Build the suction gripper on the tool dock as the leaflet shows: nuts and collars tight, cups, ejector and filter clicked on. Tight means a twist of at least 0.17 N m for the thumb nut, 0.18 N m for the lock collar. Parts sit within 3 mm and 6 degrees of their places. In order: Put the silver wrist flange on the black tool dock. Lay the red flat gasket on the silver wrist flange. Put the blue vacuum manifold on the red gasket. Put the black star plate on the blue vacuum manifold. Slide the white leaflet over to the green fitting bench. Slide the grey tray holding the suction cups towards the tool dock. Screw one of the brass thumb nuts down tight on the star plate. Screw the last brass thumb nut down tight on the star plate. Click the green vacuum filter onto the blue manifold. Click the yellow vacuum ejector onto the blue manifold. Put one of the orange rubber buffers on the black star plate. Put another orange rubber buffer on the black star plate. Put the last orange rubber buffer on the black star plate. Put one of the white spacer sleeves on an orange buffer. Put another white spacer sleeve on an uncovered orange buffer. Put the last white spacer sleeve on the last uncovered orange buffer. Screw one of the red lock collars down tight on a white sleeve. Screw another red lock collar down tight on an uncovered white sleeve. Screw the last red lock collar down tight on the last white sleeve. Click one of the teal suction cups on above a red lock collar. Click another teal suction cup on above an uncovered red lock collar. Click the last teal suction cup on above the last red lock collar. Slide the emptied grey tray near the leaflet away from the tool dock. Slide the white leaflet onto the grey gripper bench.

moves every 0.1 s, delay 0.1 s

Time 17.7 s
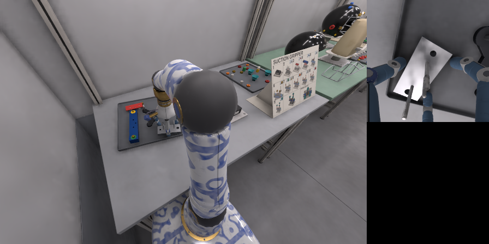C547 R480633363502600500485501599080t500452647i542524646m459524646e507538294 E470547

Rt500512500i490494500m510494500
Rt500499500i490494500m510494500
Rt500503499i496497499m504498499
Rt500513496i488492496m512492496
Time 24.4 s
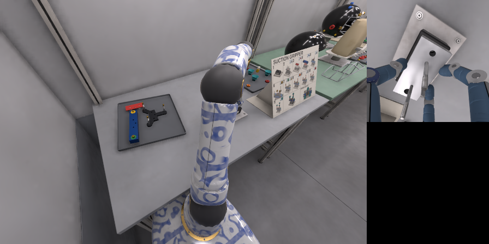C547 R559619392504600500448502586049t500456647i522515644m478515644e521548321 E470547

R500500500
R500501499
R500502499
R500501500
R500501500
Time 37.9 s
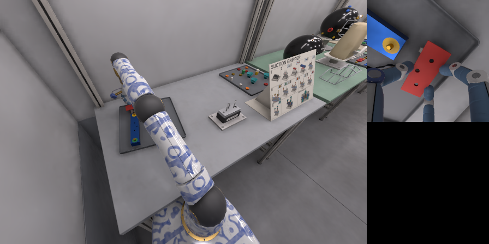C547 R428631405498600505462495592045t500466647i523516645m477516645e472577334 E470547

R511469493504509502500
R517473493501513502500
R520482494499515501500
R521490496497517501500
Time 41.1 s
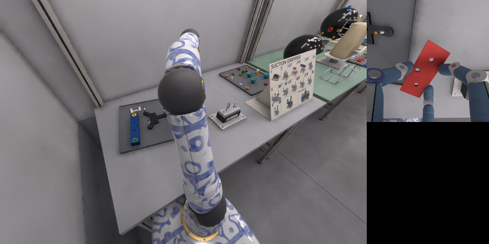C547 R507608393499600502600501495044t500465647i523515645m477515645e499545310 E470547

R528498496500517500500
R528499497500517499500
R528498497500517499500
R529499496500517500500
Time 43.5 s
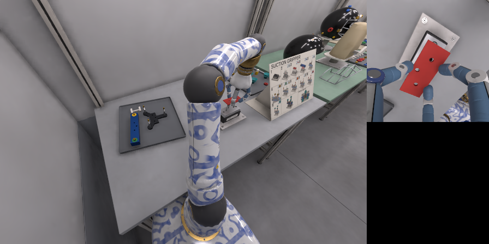C547 R562611389500600503551503414044t500465647i523515645m476514645e511549323 E470547

R497501499500499495500
R498501500499499496500
R499501500499500497500
hold
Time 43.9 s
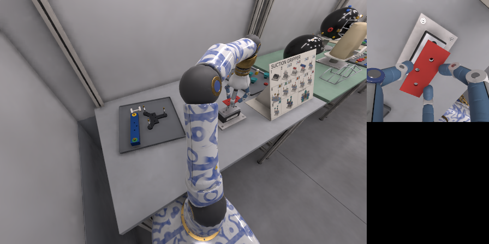C547 R562611389506600503552499415044t500465647i523515645m476514645e509549321 E470547

hold
hold
R500500500501500500500
R501500499i500494499
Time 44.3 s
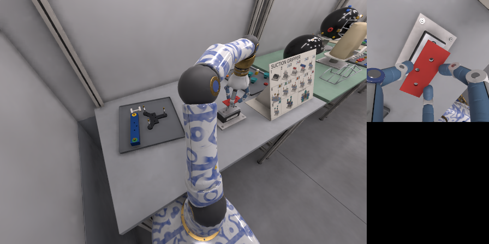C547 R562611388507600502552498415044t500465647i523515645m476514645e508549321 E470547

hold
R500500501
R499501501
R500502500
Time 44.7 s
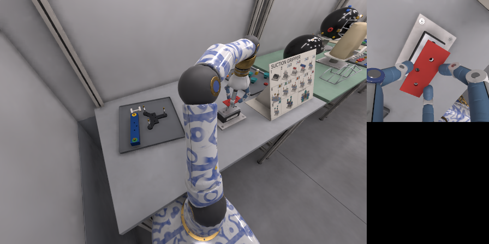C547 R562611388507600503552499415044t500465647i523515645m476514645e508548321 E470547

R500502500
R500503500
R499504500
R499504500
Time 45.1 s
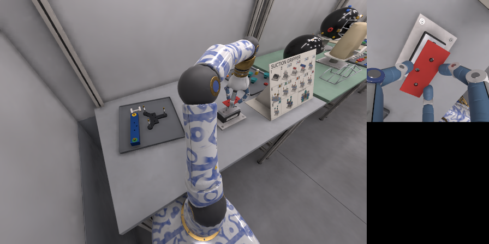C547 R562613388507600503552499415044t500465647i523515645m476514645e508549321 E470547

R500504500
R501504500
hold
R500500500
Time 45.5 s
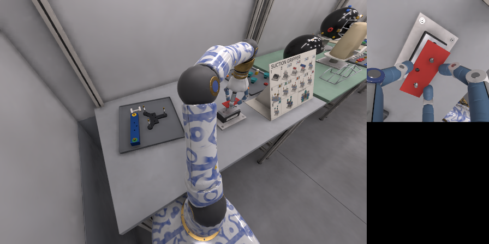C547 R562615388507600503552499415044t500465647i523515645m476514645e508549321 E470547

hold
hold
R500502500
R500503500i501494499
R499504500
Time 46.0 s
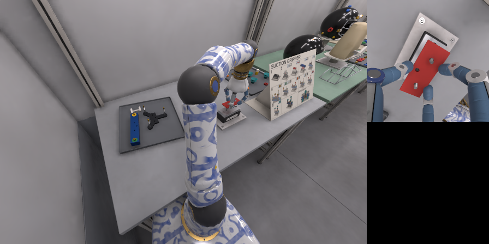C547 R562615388507600503552499415044t500465647i523515645m476514645e508549321 E470547

R499505500
R499505500
R500504500
R500505500
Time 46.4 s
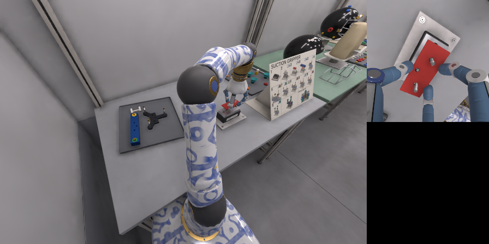C547 R562617388507600503552499415044t500465647i524515645m476514645e507549321 E470547

R500507500
R500507500
R500507500
R500507500
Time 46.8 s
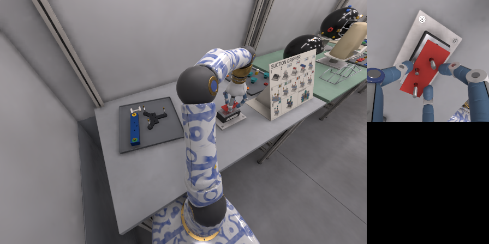C547 R562621388507600503552499415044t500465647i524515645m476514645e507549322 E470547

R499506500
R499506500
R500505500
R500503500
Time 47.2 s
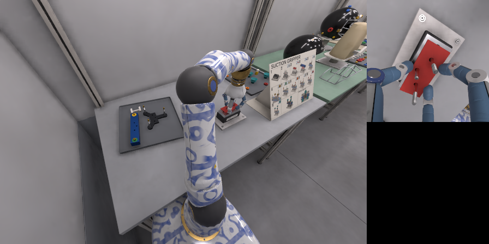C547 R562623388507600503552499415044t500465647i524515645m476514645e507550322 E470547

hold
hold
R500500500
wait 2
Rt500505499i500497500m501496499
Rt500501500i499500500m500500501
Rt500499500i501501500m499501500
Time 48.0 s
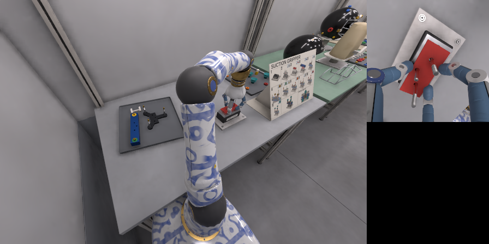C547 R562624388507600503552499415045t500464647i524515645m476514645e507550322 E470547

Rt500499500i502501500m498501500
Rt500498500i503501500m497501500
Rt500497500i503501500m497501500
Rt500492500i510505501m488506501
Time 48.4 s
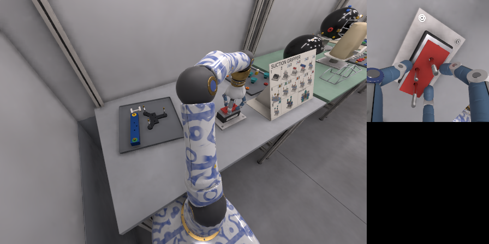C547 R562624388507600503552499415048t500463647i525516645m476516645e507550322 E470547

Rt500494500i511505501m484507501
Ri510505501m483508501
Rm485507501
Rm494503501
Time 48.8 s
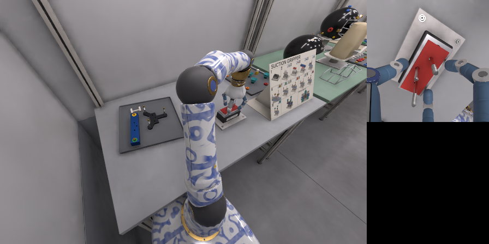C547 R562623388507600503552499415068t500456647i535520646m463521646e507550322 E470547

Rm502499501
Rm505497500
hold
R500498500m503499500
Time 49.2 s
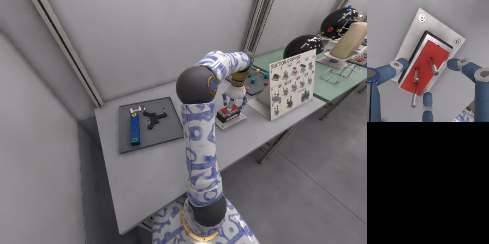C547 R562624388507600503552499415073t500456647i537522646m459523647e507550322 E470547

R500494500
R500489500500500501500
R500487500499500503500
R501490500499500503500
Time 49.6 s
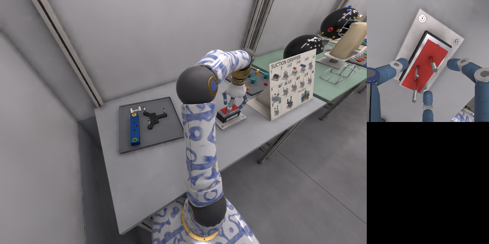C547 R562621388507600503552499415071t500456647i537522646m462522647e507549322 E470547

R501495500499500502500
hold
hold
R500489500499499502500
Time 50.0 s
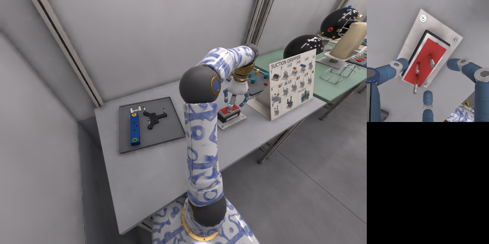C547 R562618388504600502552500415071t500456647i537522646m462522647e509550323 E470547

R498478500498499504500
R488475499499496504500
R475478497499493502500
R465485496499490501500
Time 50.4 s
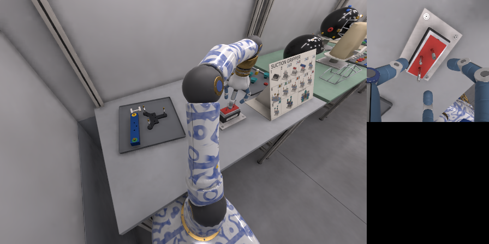C547 R558610388499600500556501417071t500456647i537522646m462522647e509548320 E470547

R459492497499488501500
R458497496500487500500
R458499496500487500500
R457500495500487501500
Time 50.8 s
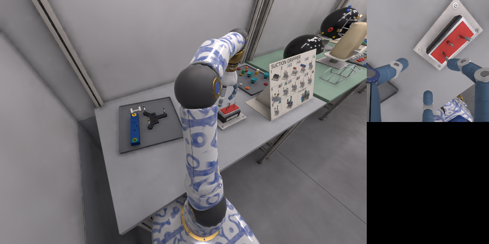C547 R542607386499600500568500427071t500456647i537522646m462522647e506545313 E470547

R457501495499487501500
R457501494499486500500
R456502494500486500500
R457502494500486501500
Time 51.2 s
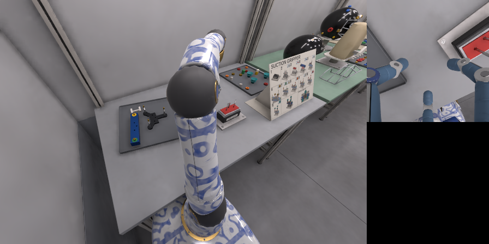C547 R523607384499600499582500443071t500456647i537522646m462522647e503542305 E470547

R457503494500486501500
R458503495500486500500e492499492
R458503494499486500500
R458504493499486501500
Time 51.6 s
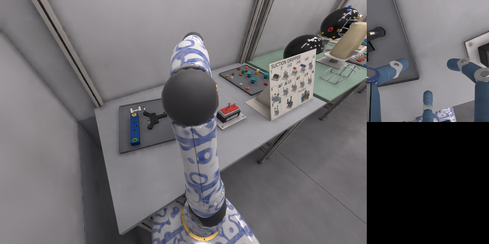C547 R504608381500600500592500461071t500456647i537522646m462522647e501540299 E470547

R459505492500486501500
R458505491500486501500
R458505492500486500500
R458505492500487500500
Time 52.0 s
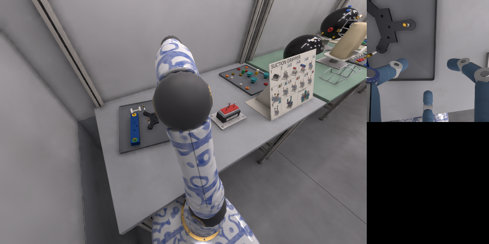C547 R486610378500600499598500482071t500456647i537522646m462522647e498541297 E470547

R458505491500487501500
R458506491500487501500
R458508492500488500500
R458509493500489500500
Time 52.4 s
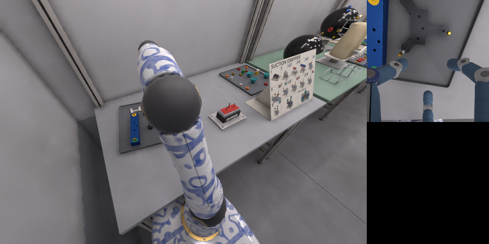C547 R465613373500600499600500505071t500456647i537522646m462522647e492542297 E470547

R459510493500490501500
R459513493500490501500
R461518493500491501500
R468524493500493501500
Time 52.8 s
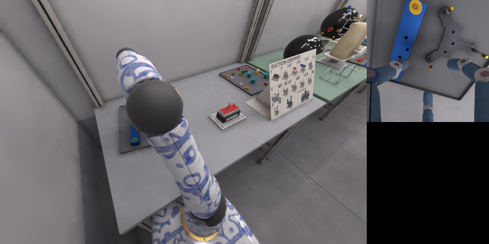C547 R449617370500600499598500518071t500456647i537522646m462522647e486545298 E470547

R475528494500495500500
R486525496500497500500
R496519499
R501510500
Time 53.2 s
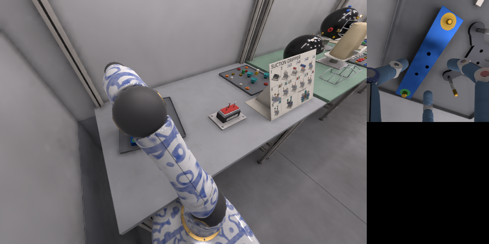C547 R439629368501600499597499526071t500456647i537522646m462522647e479548299 E470547

R500503500
hold
hold
R500503499
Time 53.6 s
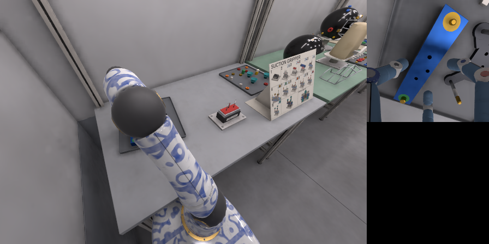C547 R439631368500600499596500526071t500456647i537522646m462522647e479548300 E470547

R499506499
R499509499
R500510500500500501500
R500509500
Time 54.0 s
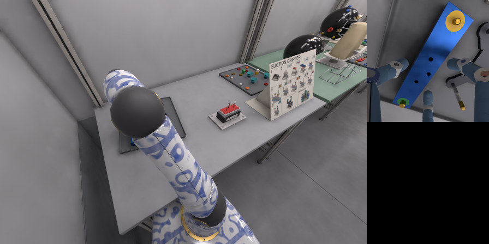C547 R438635367500600499596500526071t500456647i537522646m462522647e478549300 E470547

R500508500
R500506500
R500504500
hold
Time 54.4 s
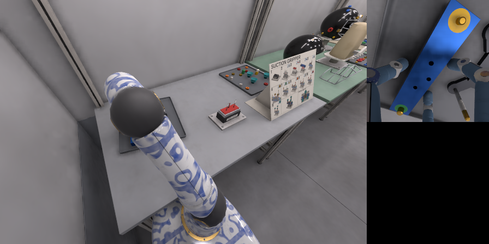C547 R438637367500600499597501526071t500456647i537522646m462522647e478549300 E470547

hold
Rt500503500i498499500m502498500
Rt500509500i493496500m507496500
Rt500513500i490494501m510494500
Rt500513500i490494500m511494500
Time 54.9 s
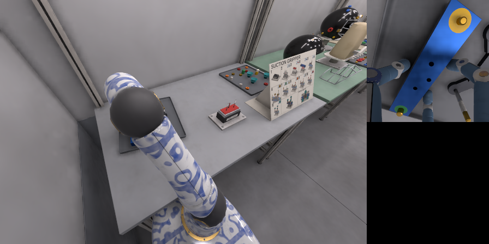C547 R438638367500600499597501526063t500461647i534520646m465520647e478549300 E470547

Rt500502499i498499499m503499499
Rt500509496i492494496m509494496
Rt500517493i484489492m516488492
Rt500521492i480486491m520486491
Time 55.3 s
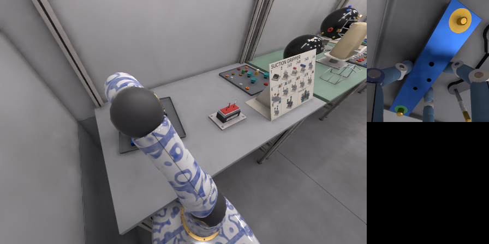C547 R438638367500600499597501526049t500465646i527517645m474517645e478549300 E470547

Ri485487493m514487493
Rt500524491i490486495m510485494
Rt500523492i494485496m506485496
Rm506484496
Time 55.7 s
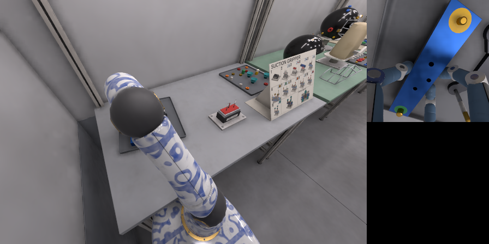C547 R438638367499600499596501526038t500466646i518516643m482516643e478549300 E470547

Ri495484495m505483495
hold
Ri496483496m504483495
hold
Ri497483495m503483495
hold
R500499500i499483495m502483495
R500497500
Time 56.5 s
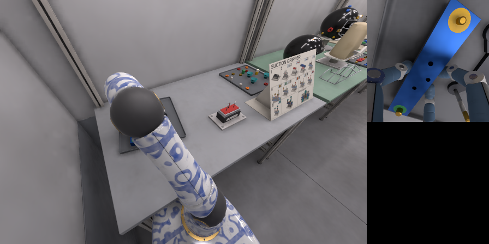C547 R438638367499600499597501526038t500465647i518514643m482514644e478549300 E470547

R500494499i500483496m501483496
R499491499
R500490500
R500489500
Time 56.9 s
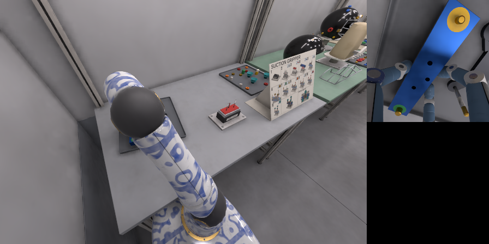C547 R438635367500600499596501526039t500464647i518514643m481514644e478549300 E470547

R500489500
R500492500
Rt500526490i501484497m500483496
R500498500
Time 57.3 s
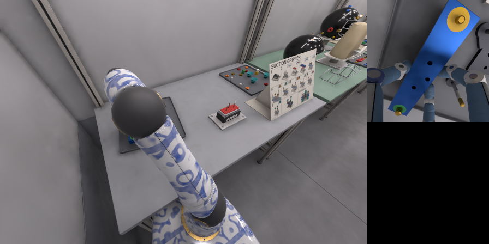C547 R438632367500600499596501526039t500464647i518514643m481514644e479548299 E470547

hold
hold
R501490500
R502480500
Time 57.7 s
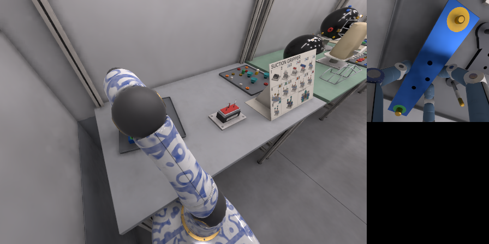C547 R438631367500600499597501526039t500464647i518513644m481513644e480548299 E470547

R505472500500499500500
R510469501500497500500t500525491i487490492m513490492
R518474503499494500500
R526479504499490500500
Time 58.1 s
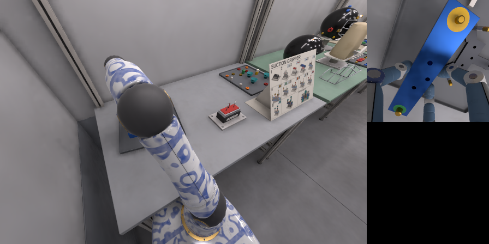C547 R442620368500600499596501529037t500464647i517514643m483514643e483546298 E470547

R530484505500486500500i491487494m508488495
R530488505500485500500t500523492i493488495m508488495
R529492506500485500500
R529494506500485500500
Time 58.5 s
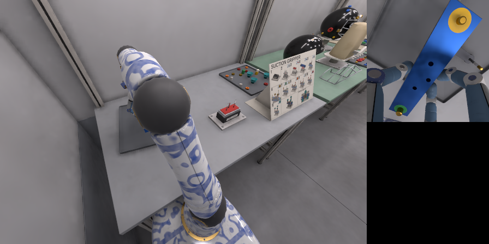C547 R454615370500600499588501548034t500465647i513515642m487515642e490543297 E470547

R530494506500485499500
R530494506500485499500
R530494505500485500500
R532494505500485500500
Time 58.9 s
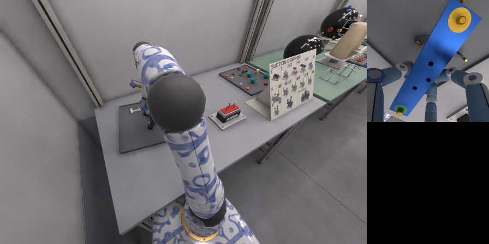C547 R468613372500600499574500567034t500465647i513515642m487516642e496541297 E470547

R532494506500485500500
R530494506500485500500
R530493505500485500500
R530493504499485499500
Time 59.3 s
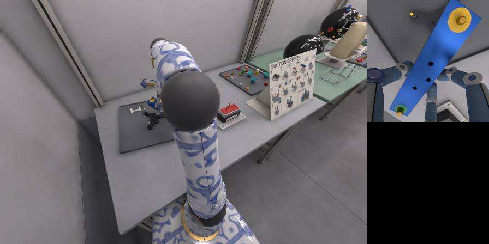C547 R481610375500600499556501583034t500465647i513515642m487516642e502540297 E470547

R529493505499485499500
R529493505500485500500
R530494505500485500500
R530495505500485499500
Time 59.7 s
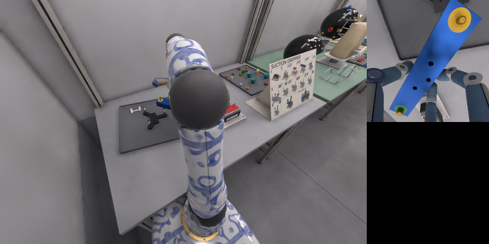C547 R495608377501600499536501593034t500465647i513515642m487516642e505539297 E470547

R530496506499485499500
R531495505499485500500
R531495505500485500500
R531495506500485500500
